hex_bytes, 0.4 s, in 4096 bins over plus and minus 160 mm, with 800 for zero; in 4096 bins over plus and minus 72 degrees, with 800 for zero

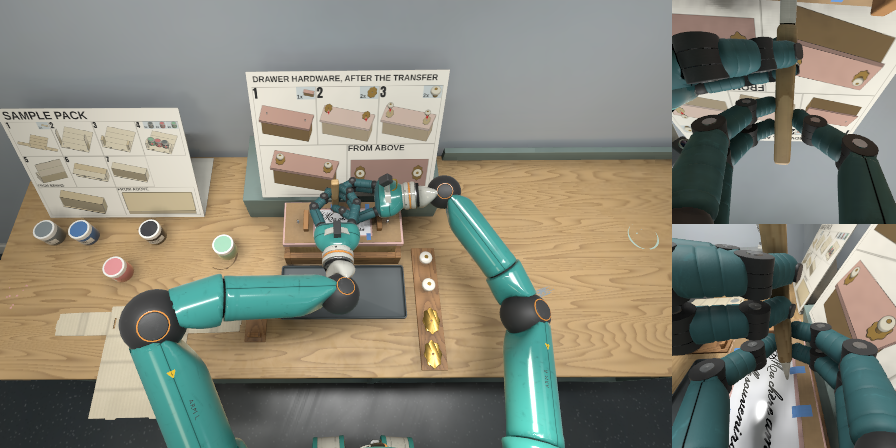R 1 778 410, -98 20 -1, -1 0 100, 8, tips 0 -13 144, 12 12 145, -12 12 145. L -4 725 405, -3 19 98, -100 -1 -3, 10, tips 0 13 145, 12 -13 146, -12 -13 146. Base. Camera 956, 0 91 42, 100 0 0

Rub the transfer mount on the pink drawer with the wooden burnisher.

85B7F29B4800800800FFF8008008008008008008008008008149B0811800800800FFF800800800800800800800800800800800800
